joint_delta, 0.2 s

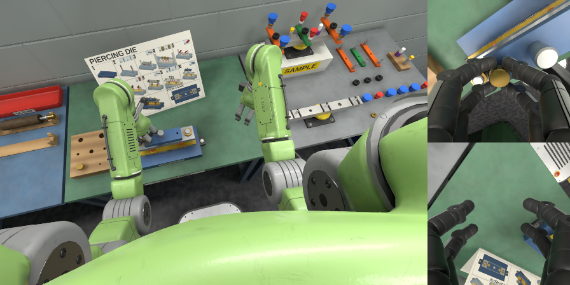R joints 5 -29 76 63 124 142 -17, 446 -233 190, 0 0 -100, -72 70 -1, 60, tips 18 -38 146, 18 38 147, -18 38 147, -18 -38 147. L joints -5 -7 32 93 108 162 170, 449 162 157, 0 0 -100, -54 -84 0, 6, tips 18 11 147, 18 -11 146, -18 -9 147, -18 11 147. Torso joints 838. Base. Head -13 67. Camera 89 -14 840, 38 -9 -92, -23 -97 0

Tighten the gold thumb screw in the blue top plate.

R500501500499500500500501t500500500i500500500m500500500r500499500 L500500502497504495484498t500502500i500504500m500501500r500501500 E500500
